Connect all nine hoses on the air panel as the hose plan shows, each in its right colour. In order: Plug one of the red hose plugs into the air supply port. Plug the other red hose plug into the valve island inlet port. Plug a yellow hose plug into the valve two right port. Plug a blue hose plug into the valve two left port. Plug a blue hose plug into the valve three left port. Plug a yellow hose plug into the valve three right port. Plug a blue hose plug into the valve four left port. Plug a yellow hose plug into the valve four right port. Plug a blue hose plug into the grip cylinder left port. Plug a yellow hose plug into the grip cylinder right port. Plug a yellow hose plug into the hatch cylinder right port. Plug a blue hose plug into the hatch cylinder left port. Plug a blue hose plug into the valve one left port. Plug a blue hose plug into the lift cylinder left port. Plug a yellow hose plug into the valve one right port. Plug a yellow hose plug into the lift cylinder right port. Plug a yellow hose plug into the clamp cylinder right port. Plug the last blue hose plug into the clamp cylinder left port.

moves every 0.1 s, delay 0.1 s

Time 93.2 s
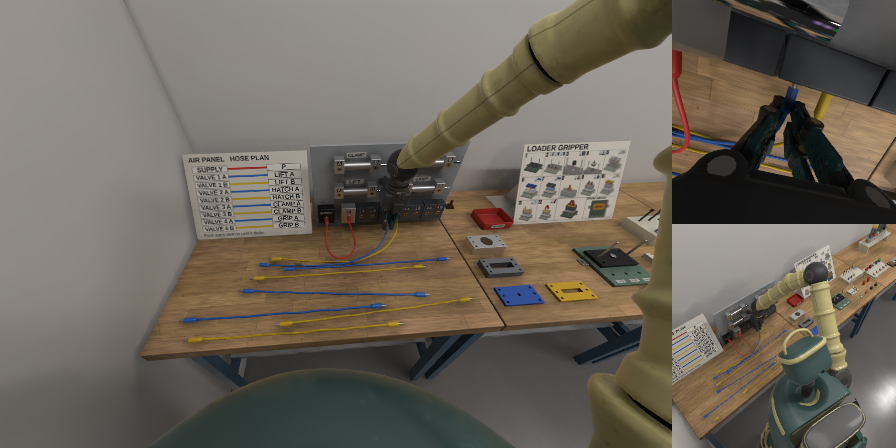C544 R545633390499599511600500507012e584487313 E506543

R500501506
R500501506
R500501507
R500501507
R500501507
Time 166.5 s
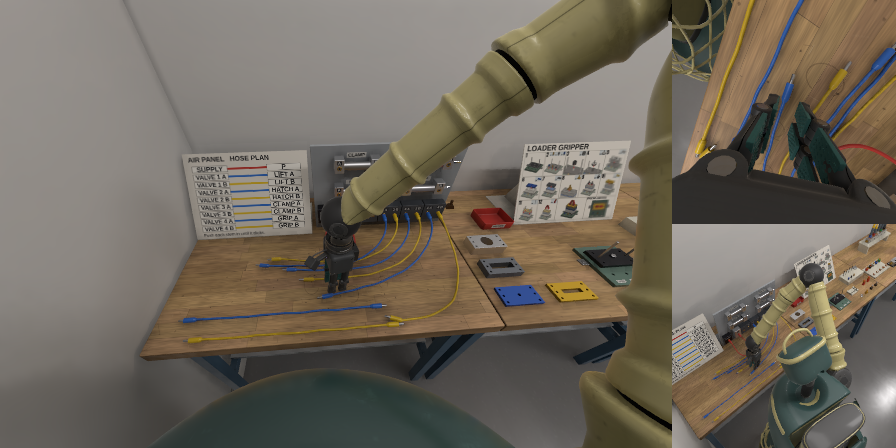C544 R499636333494600498472500596024e581489316 E506543

R500500500500500500500
hold
hold
R500503500500501500500
R500506500500502500500
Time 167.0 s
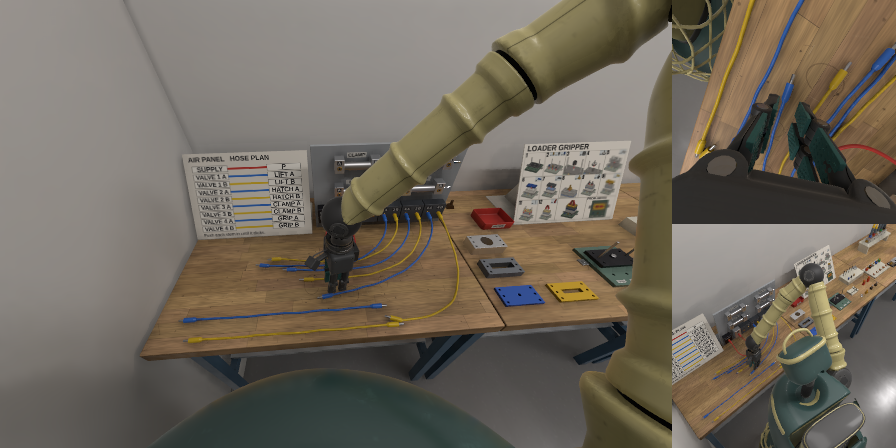C544 R499637333494600498473500596024e581489316 E506543

R500510500500503500500e493503505
R501514500500503500500
R501516500500503500500
R500514500
R500510500
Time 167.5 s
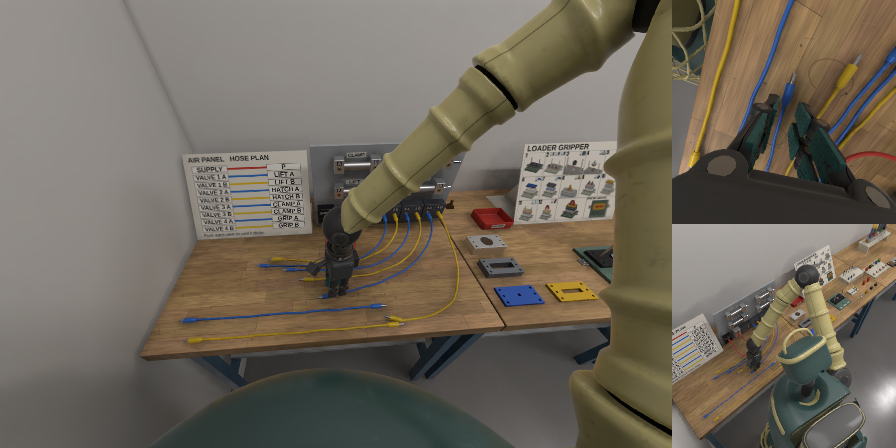C544 R500644333494600498478501597024e576491319 E506543

R500506500
R500503500
hold
hold
hold
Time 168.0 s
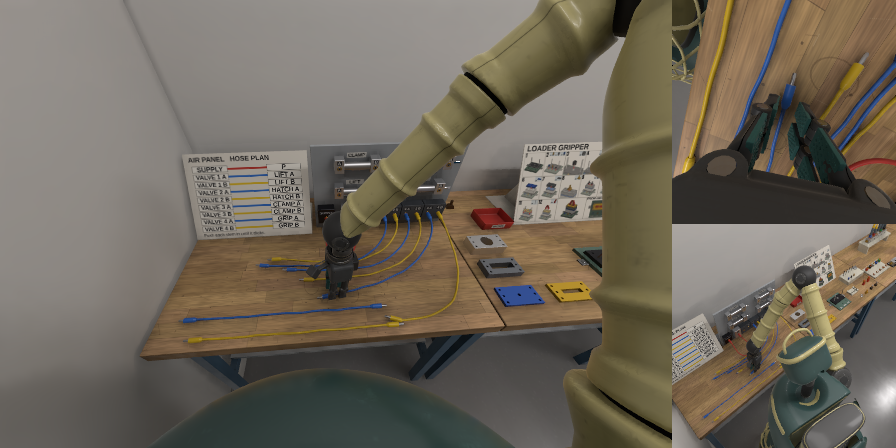C544 R500646333494600498478500597024e573492320 E506543

R500501500500501500500
R500503500
R500504500
R500504500
R500504500
R500504500
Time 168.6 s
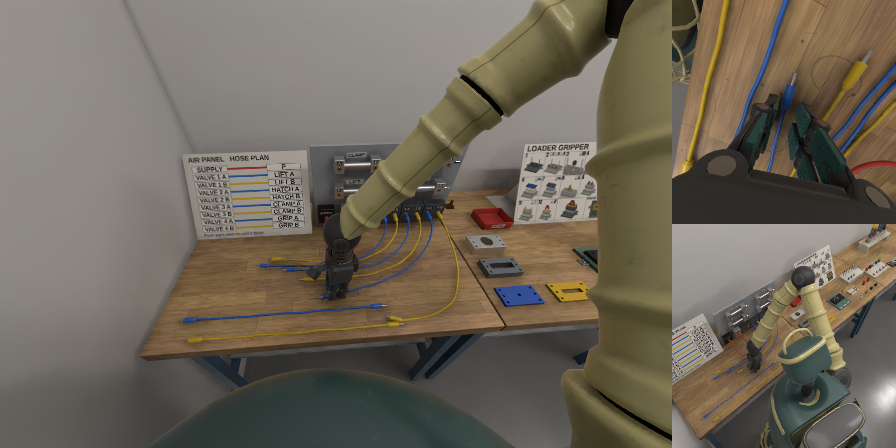C544 R500648333494600498479500598024e572492321 E506543

R500503500
R499503499e498502502
hold
R500501500
hold
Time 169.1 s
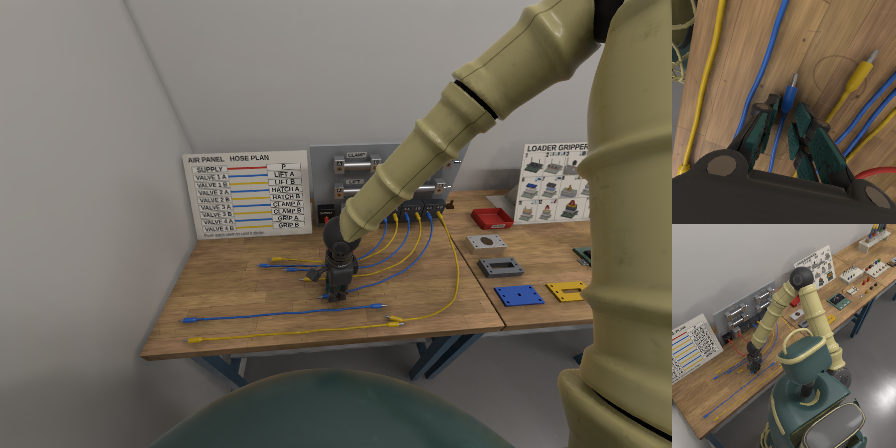C544 R500649333494600498479500598024e571493322 E506543

hold
hold
R501500500500500500492
R502500500500500500476
R502500500
R501501500
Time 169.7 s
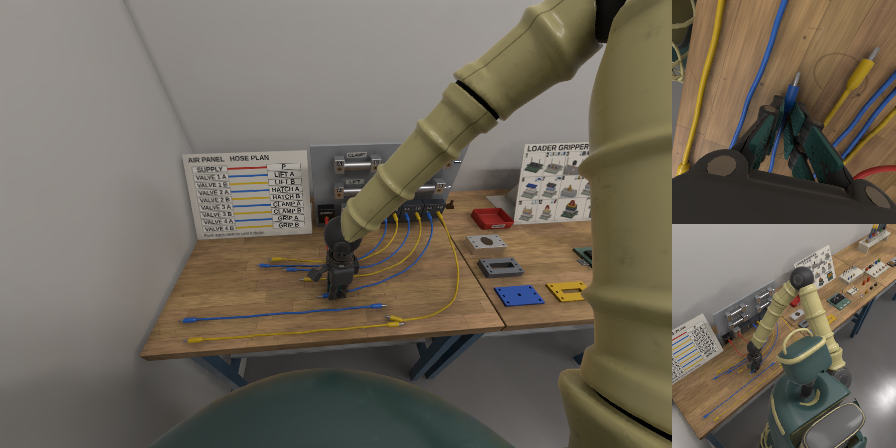C544 R500650333494600498479500598012e571493322 E506543

hold
hold
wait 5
R500492499
R500482500
R501473501500503500500
